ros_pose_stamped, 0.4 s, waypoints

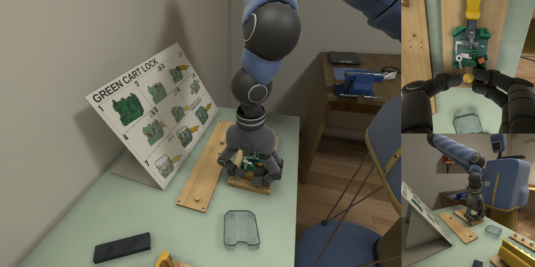R 511 157 23, -4 0 -100, -100 6 4, 19, tips 0 -22 159, 15 20 159, -15 19 160. Camera 487 543 475, 28 -74 -62, -95 -30 -8
pose: {position: {x: 0.5105, y: 0.1566, z: 0.0235}, orientation: {x: 0.687, y: -0.727, z: -0.014, w: 0.017}}
gripper: {position: 0.0192}
thumb: {thumb_x: 0.0000, thumb_y: -0.0225, thumb_z: 0.1587}
index: {index_x: 0.0152, index_y: 0.0198, index_z: 0.1595}
middle: {middle_x: -0.0152, middle_y: 0.0186, middle_z: 0.1598}

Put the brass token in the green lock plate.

pose: {position: {x: 0.5093, y: 0.1574, z: 0.0255}, orientation: {x: 0.687, y: -0.727, z: -0.014, w: 0.017}}
gripper: {position: 0.0238}
thumb: {thumb_x: 0.0000, thumb_y: -0.0248, thumb_z: 0.1587}
index: {index_x: 0.0152, index_y: 0.0224, index_z: 0.1605}
middle: {middle_x: -0.0152, middle_y: 0.0223, middle_z: 0.1598}
